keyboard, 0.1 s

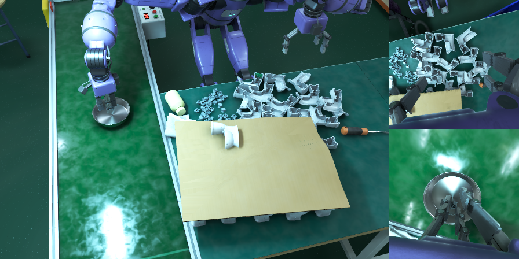R -332 1127 1029, -1 100 0, -42 0 91, 17. L 419 934 1154, 0 100 0, 97 0 23, 128. Camera 1185, 1 78 63, 100 -1 0

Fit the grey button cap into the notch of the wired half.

R> a2 r5 w7 j1 x1
